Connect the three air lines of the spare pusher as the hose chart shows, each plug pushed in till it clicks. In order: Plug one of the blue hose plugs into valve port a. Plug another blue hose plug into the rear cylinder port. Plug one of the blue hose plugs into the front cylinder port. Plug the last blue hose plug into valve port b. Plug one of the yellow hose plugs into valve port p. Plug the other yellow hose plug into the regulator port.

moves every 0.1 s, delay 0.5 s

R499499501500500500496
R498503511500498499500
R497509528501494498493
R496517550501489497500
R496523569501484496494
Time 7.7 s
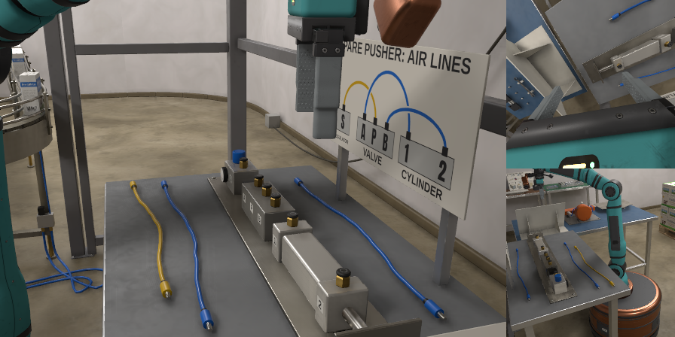C518 R517527377500600500495500600110

R497528581501481495500
R498530588502479495494
R499531591502478495500
R499531591502478495494
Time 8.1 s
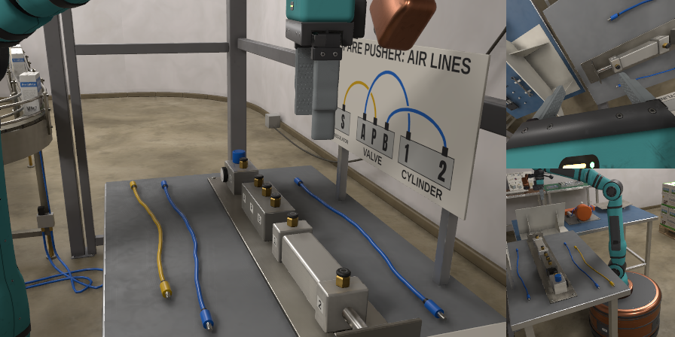C518 R517529383501600501491499600100

R497532591502478495500
R496532591502478494494
R493533591502479494500
R491533591502479493494
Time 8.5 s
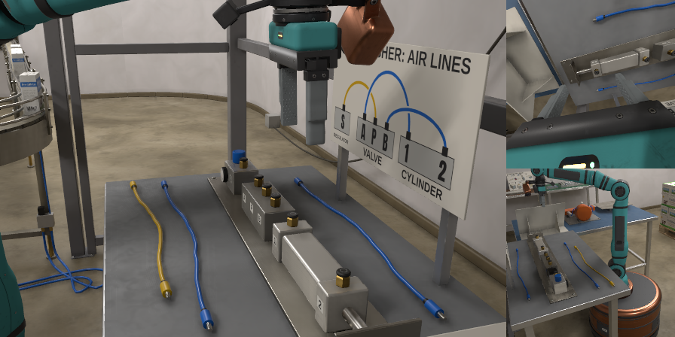C518 R517538407505600502470500596088

R488533590502479493500
R485533589503479492494
R484533589503479492500
R483533589504479492494
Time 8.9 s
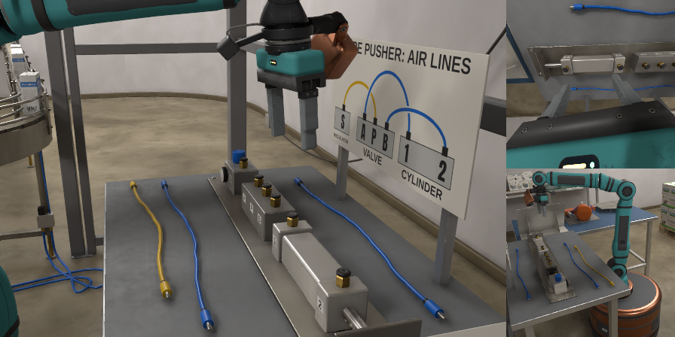C518 R516548434510599504450501586076

R483533590504479493500
R484533591505479493494
R488532591505478494500
R492531592505478495494
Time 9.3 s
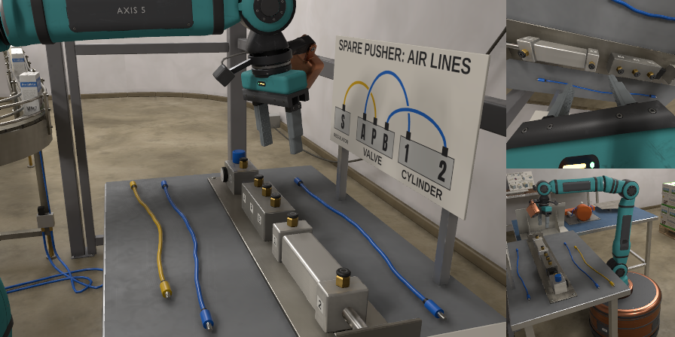C518 R513559461516598508432505573064

R499531592506478497500
R506529592506478498500
R516528591506478499500
R524526590506478499500
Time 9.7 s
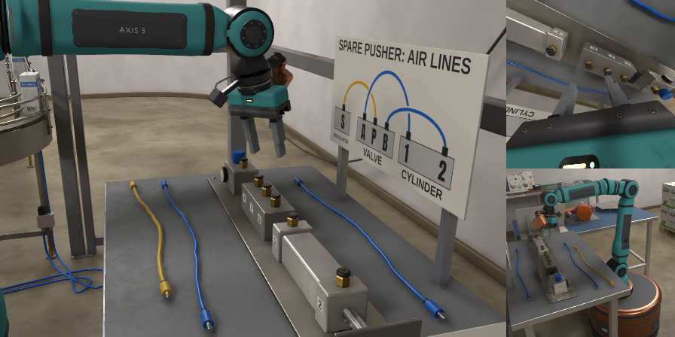C518 R508569488520597515418508557052

R533526587506479500500
R540525584507480500500
R545526579507482500500
R548527574507483499500
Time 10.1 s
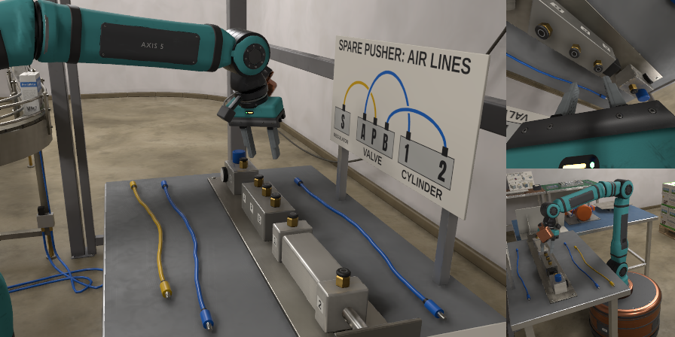C518 R509578515518595524408508538046

R544529561507486499500
R535530544506490499500
R523524527504494499500
R512514513
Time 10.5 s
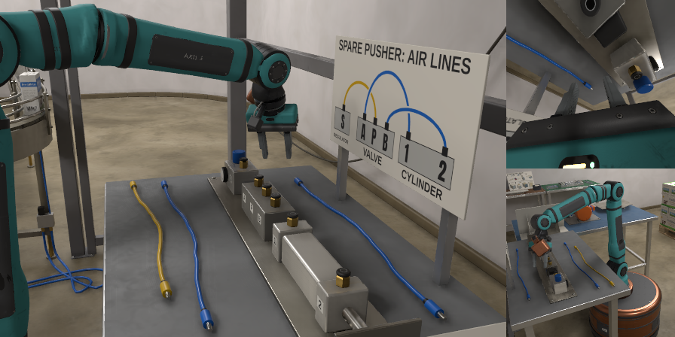C518 R520586541512594533402507518046

hold
hold
hold
hold
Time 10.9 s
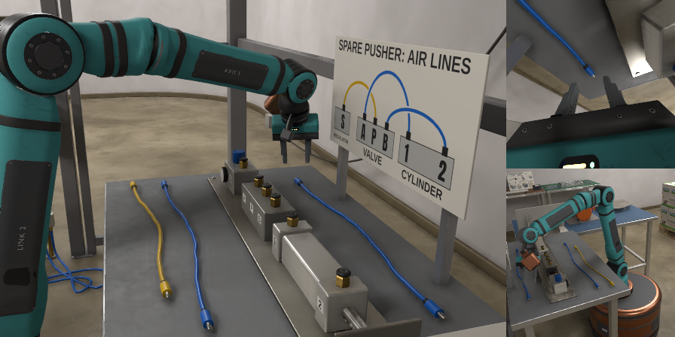C518 R531595557508592539400506506046

hold
hold
R499498498
hold
hold
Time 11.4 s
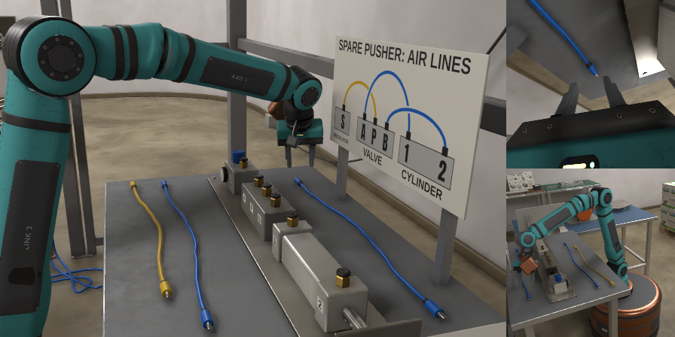C518 R533597559508591540400507505046

hold
R499500499500500500496
R499510502501499500500
R499522505501499500490
R499533509
R498536510
R498529507
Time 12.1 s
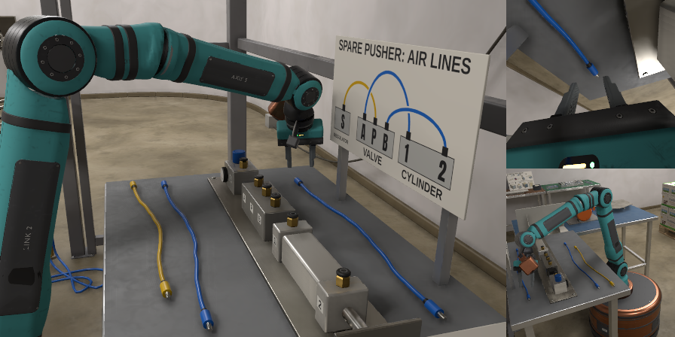C518 R533597559508591540400507505043

R498519504
R498509501
hold
hold
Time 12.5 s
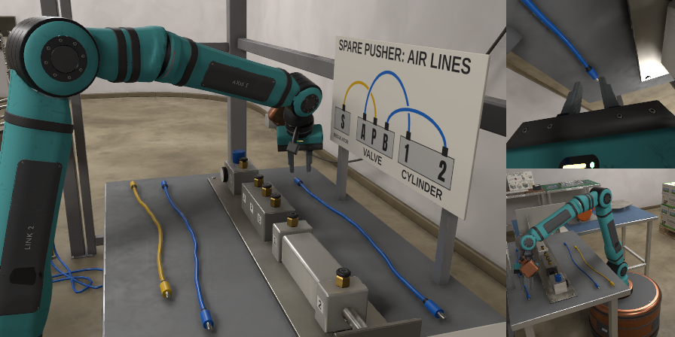C518 R533603560508591541400507504032

R499499499501500500468
hold
hold
hold
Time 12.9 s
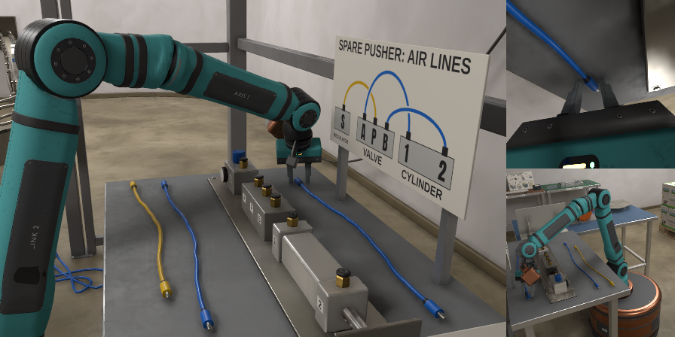C518 R532610562508591541400507504032

hold
hold
R496486496498498498500
R492474492496495495500
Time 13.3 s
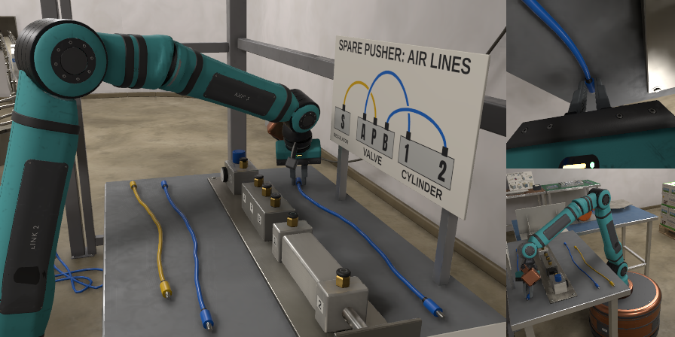C518 R532610562508591542400507504014

R485464482491488490500
R478461473486482485500
R474464465482477481500
R474468460479474478500
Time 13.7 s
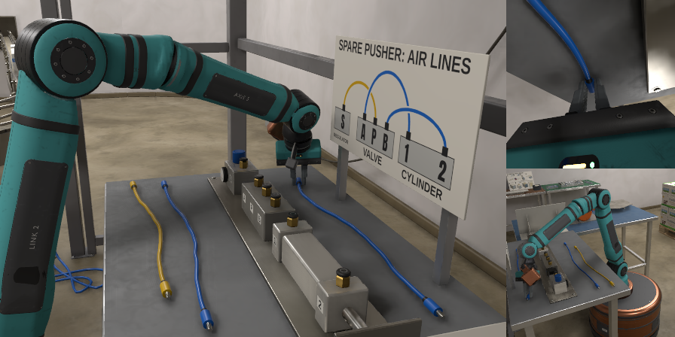C518 R532610562508591542400507504014

R476471458478472476500
R480472457477471475500
R483473457476471475500
R486473457476472475500
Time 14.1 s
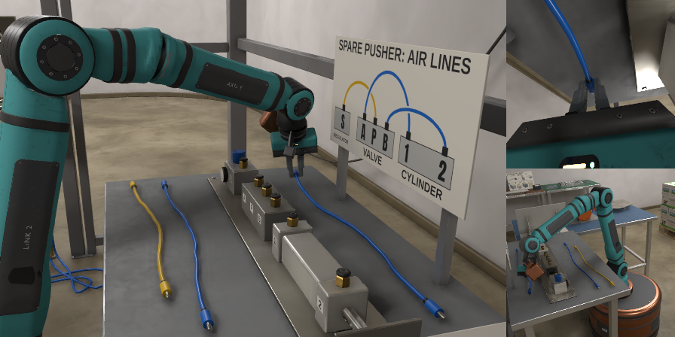C518 R528601557513593534402517491014

R486474457475473475500
R486475458475474474500
R484476459475474473500
R483477461476474473500
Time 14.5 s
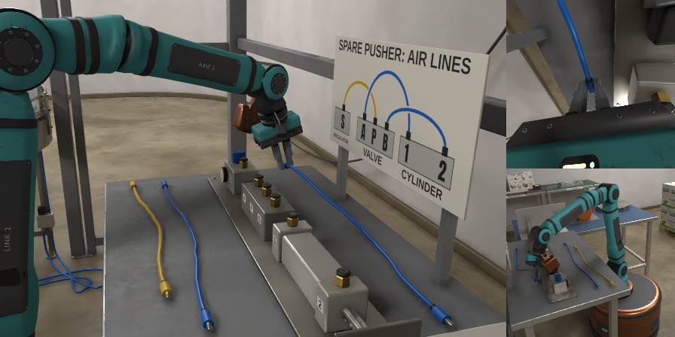C518 R521593545528594520416534458014

R482477463476475472500
R481476465477475472500
R481476466477475471500
R480475467477476472500
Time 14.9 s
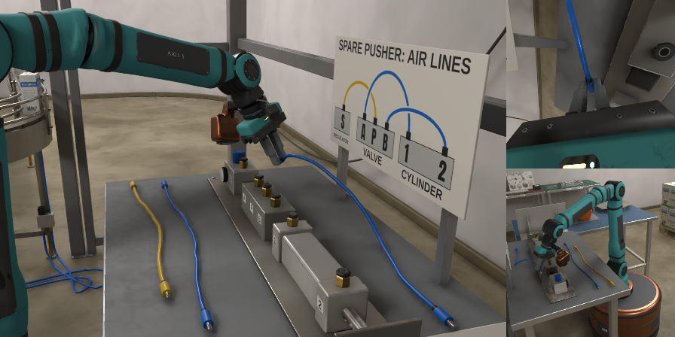C518 R517585532549587507442538428014

R481478469477477472500
R483482472479479474500
R489492479483483479500
R494501485487488485500
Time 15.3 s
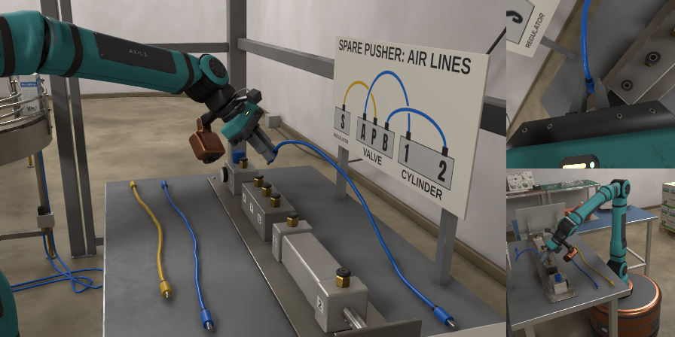C518 R512579521571571504475530408014

R498505492492493491500
hold
R499501498
hold
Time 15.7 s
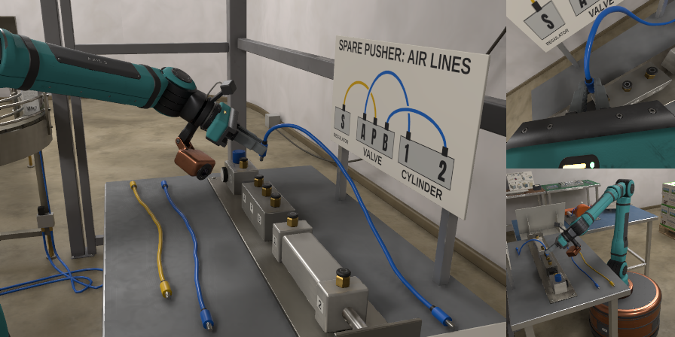C518 R507572512587549509505510401014

hold
hold
hold
hold
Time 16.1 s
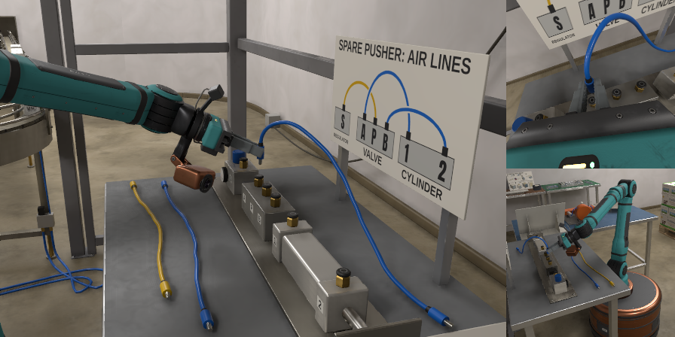C518 R506574509590541512513500401014

R498504505501500499500
R497509509501500498500
R497513509
R498515506
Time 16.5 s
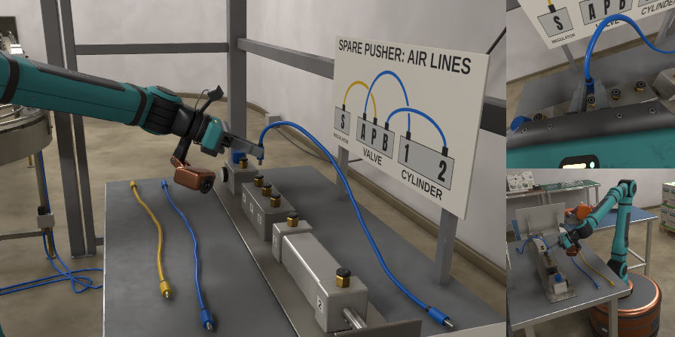C518 R506574509590541512513500401014

R499515502
R499515501
R499515500
R499515500500500501500
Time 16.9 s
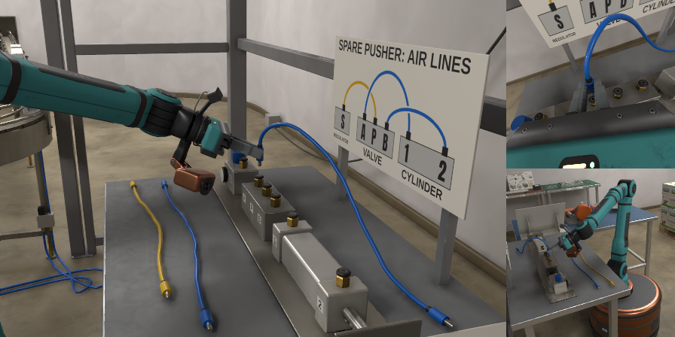C518 R506576511591540512513500401014

R500515500
R500515500500500502500
R500512500
hold
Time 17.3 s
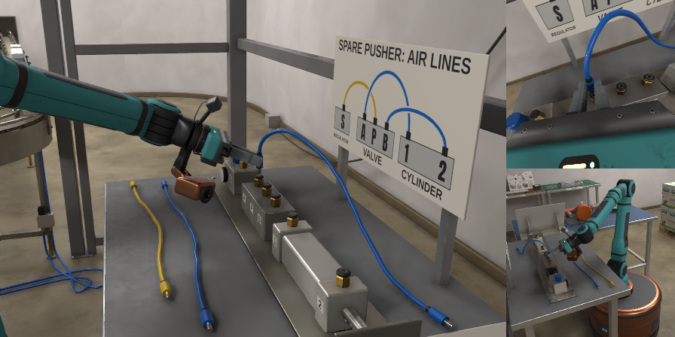C518 R506581512591539513513500401014

hold
hold
hold
hold
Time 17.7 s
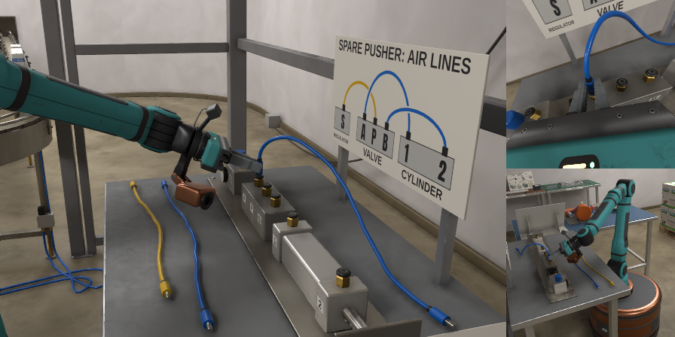C518 R506584511591539513513501401014

hold
R500501500
R500497500499500501500
R499496500
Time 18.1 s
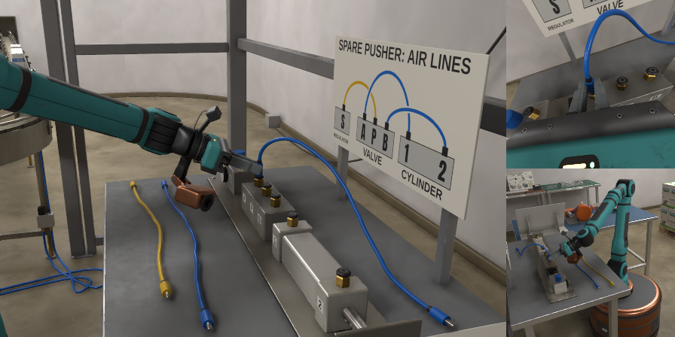C518 R506584511591539513513501401014

hold
hold
hold
R499496499501499499518
hold
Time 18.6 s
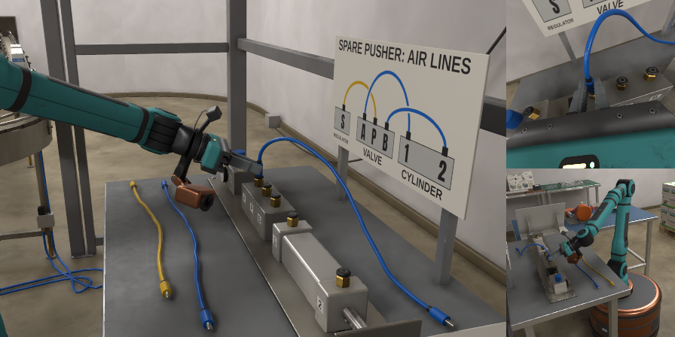C518 R506584511591540512513500401014

hold
R499499500500500499500
hold
hold
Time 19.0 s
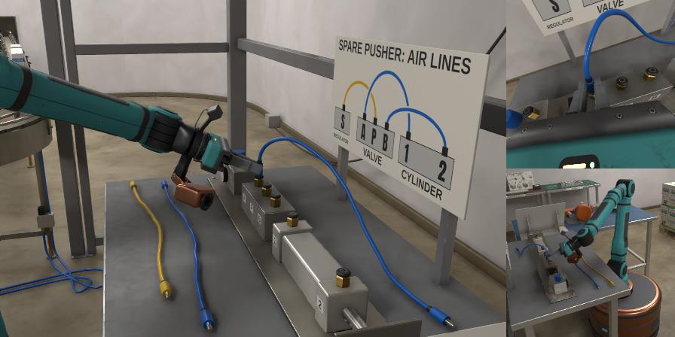C518 R506584512591541512513500401015

hold
hold
hold
hold
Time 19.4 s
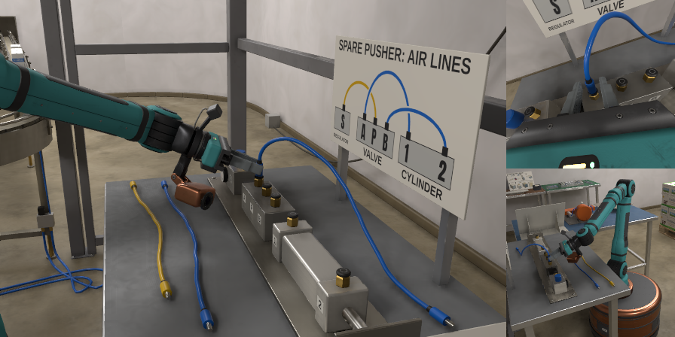C518 R506583511591540513514501401032

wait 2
R488495497501501500500
R477490492502503500500
R473485484506507501500
R478482474511512502503
R490480461519520503500
R501479448527528503500
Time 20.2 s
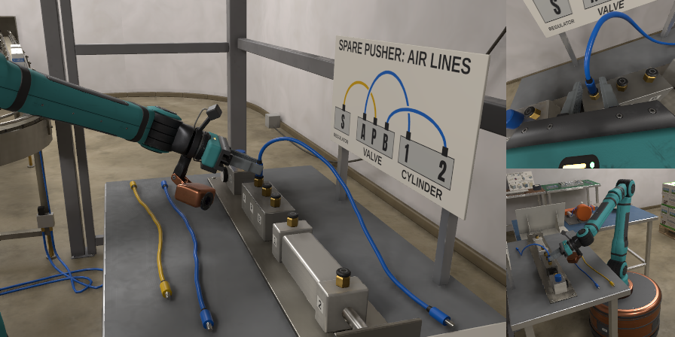C518 R506583512591539513514500401032

R510480436533536503500
R516481428538542502500
R519484424540545501500
R520486423540547499503
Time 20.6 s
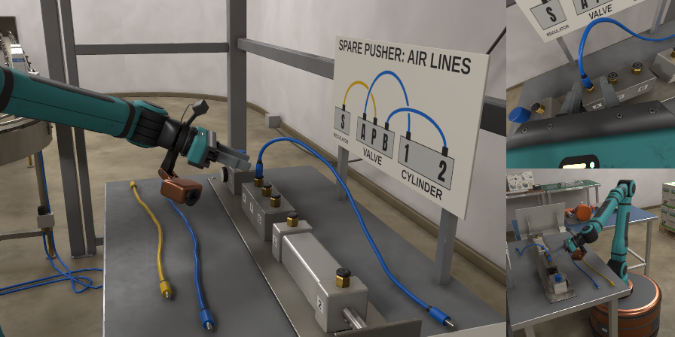C518 R499579505591540507504510401035

R520488424540548498500
R521490425539548497500
R522493427539549495500
R524495429538549494500
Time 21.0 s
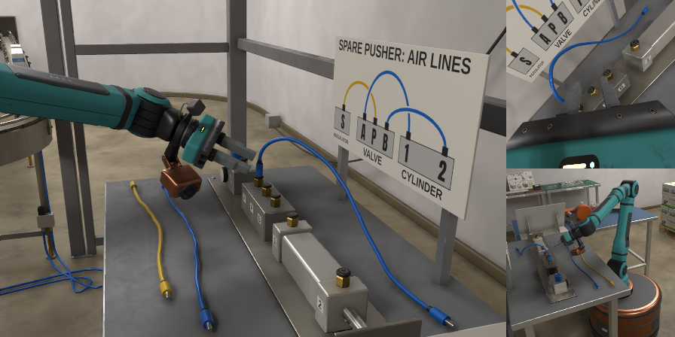C518 R503573485589544487466544417035

R527498431538550493500
R530500432537550493503
R533503433537550493500
R534506434537550492500
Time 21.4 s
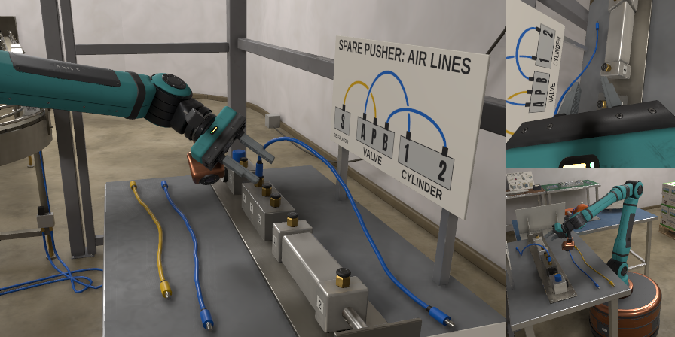C518 R509570463578553466437570466038

R535510434536550491500
R535513435536550491503
R536517436534551491500
R537519439534551490500
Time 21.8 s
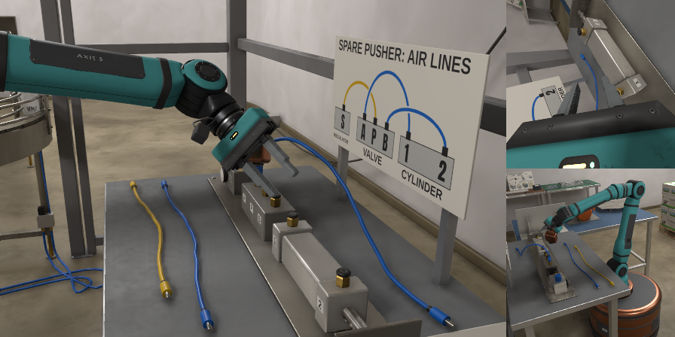C518 R518570443560565453441575529041

R540520444532552490500
R543520451531553489500
R548519462528553488500
R553518475525552488500
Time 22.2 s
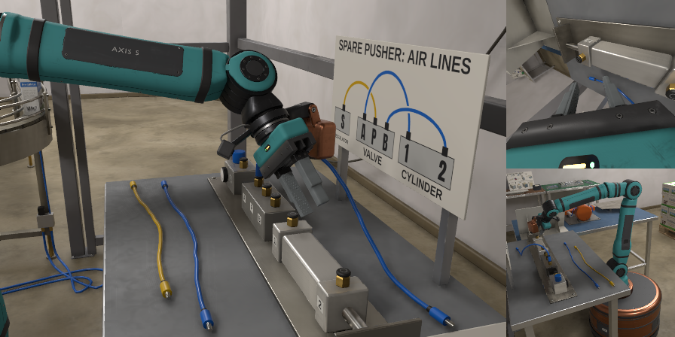C518 R529574423541579455475558578044

R558517493521551487500
R561517509518550487500
R560520524514547487500
R556524531510542488500
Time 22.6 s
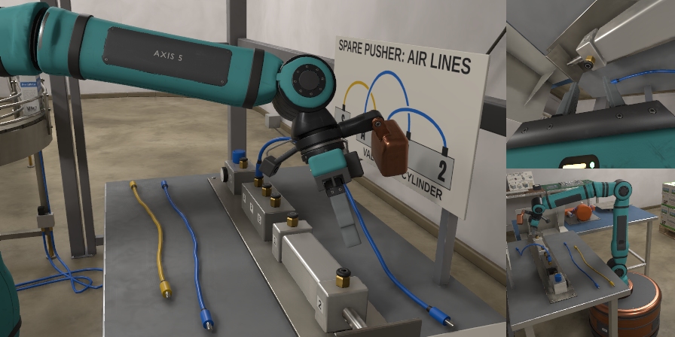C518 R541580408528589464528528592044

R543528529506532491500
R529530523504522493500
R515523513
R506513507
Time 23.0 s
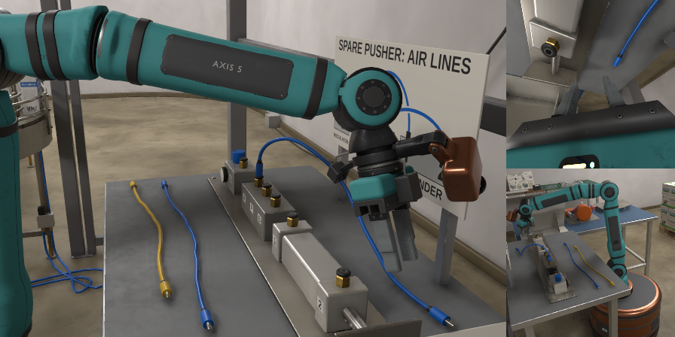C518 R559586408522593471574504567044

hold
hold
R499500500500500500500
hold
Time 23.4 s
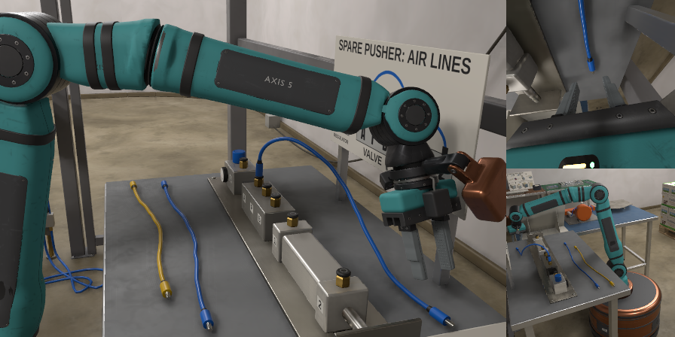C518 R571595415521593470590494543044

R499501499500500500497
R501511497500499500500
R502523494500498500491
R504534491
R504537490500498500500
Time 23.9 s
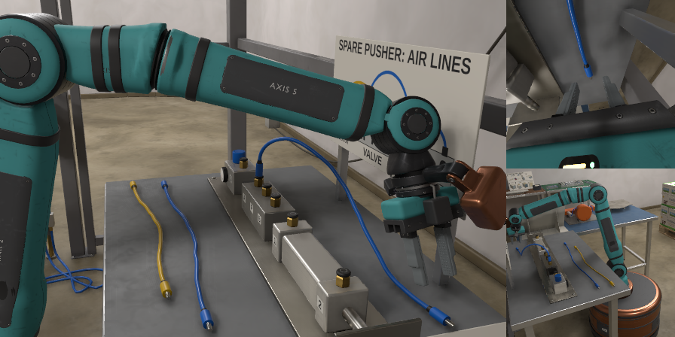C518 R571596416521593470591493542044

R503530492
R501520496
hold
hold
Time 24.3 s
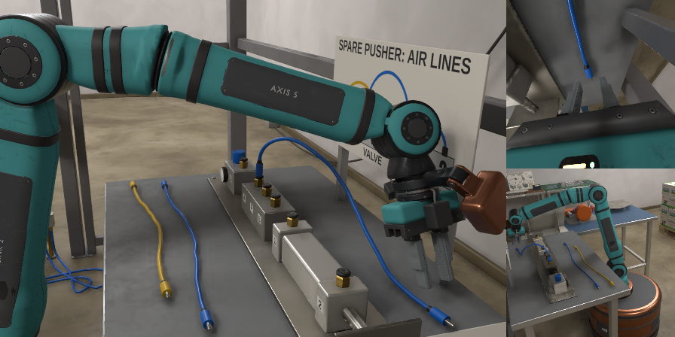C518 R572600415522593470590493543032

hold
R499500500500500500468
hold
hold
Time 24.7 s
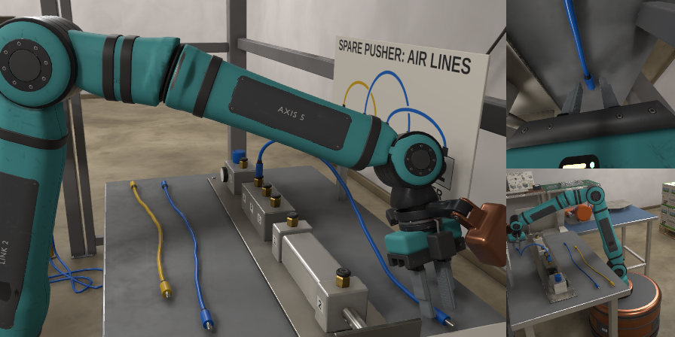C518 R573609413522593470590493544032

hold
hold
hold
R494487501502501499500
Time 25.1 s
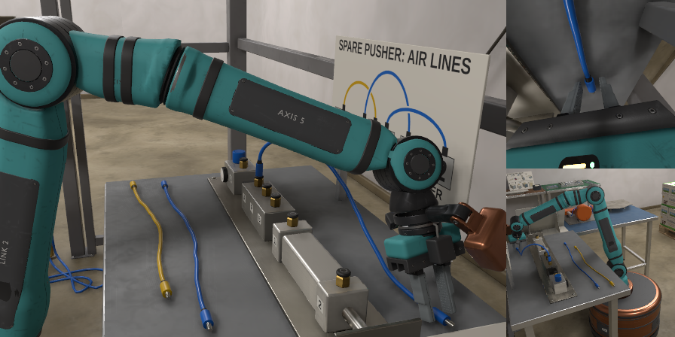C518 R573610413522593470590493544015

R486476503505503498500
R469466508513508495500
R454462514521512493500
R445463521528517490500
R443462528533521489500
R451463536535523489500
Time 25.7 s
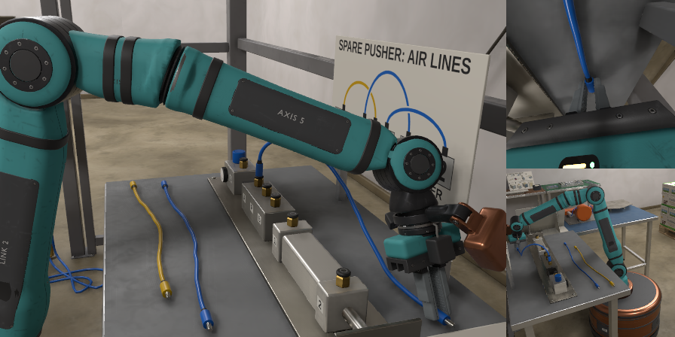C518 R572608413522593471590492543014

R459463543537525490500
R468465550538524492500
R473466553539523494500
R471470551541522494500
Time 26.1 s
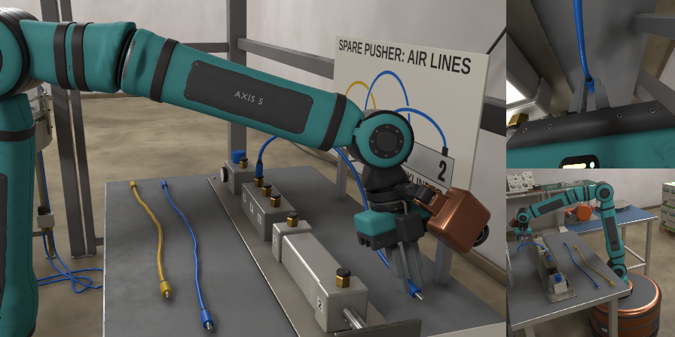C518 R558597418528596490594475525014

R468472546541521494500
R464474539542520493500
R462474534542520492500
R461475530541519491500
